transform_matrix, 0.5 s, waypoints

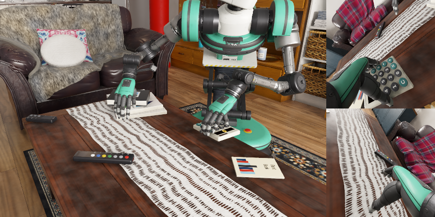R 520 -419 539, 0 0 -100, 100 0 0, 96, tips 15 -12 123, 21 106 124, 4 106 125, -13 107 122, -28 104 102. L 565 -61 515, 1 -1 -100, -68 74 -2, 96, tips 16 16 122, 22 -108 123, 4 -106 125, -12 -106 121, -28 -98 106. Camera 1517 -83 990, -90 -17 -39, -19 98 -1
right matrix: -0.001 1.000 -0.005 0.520 1.000 0.001 -0.001 -0.419 -0.001 -0.005 -1.000 0.539; gripper: 0.096; thumb: 0.015 -0.012 0.123; index: 0.021 0.106 0.124; middle: 0.004 0.106 0.125; ring: -0.013 0.107 0.122; little: -0.028 0.104 0.102
left matrix: -0.736 -0.677 0.009 0.565 -0.677 0.736 -0.013 -0.061 0.003 -0.016 -1.000 0.515; gripper: 0.096; thumb: 0.016 0.016 0.122; index: 0.022 -0.108 0.123; middle: 0.004 -0.106 0.125; ring: -0.012 -0.106 0.121; little: -0.028 -0.098 0.106

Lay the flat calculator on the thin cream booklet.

left matrix: -0.600 -0.800 0.010 0.600 -0.800 0.600 -0.012 -0.030 0.004 -0.015 -1.000 0.518; gripper: 0.095; thumb: 0.012 0.014 0.121; index: 0.020 -0.099 0.127; middle: 0.005 -0.100 0.126; ring: -0.012 -0.102 0.122
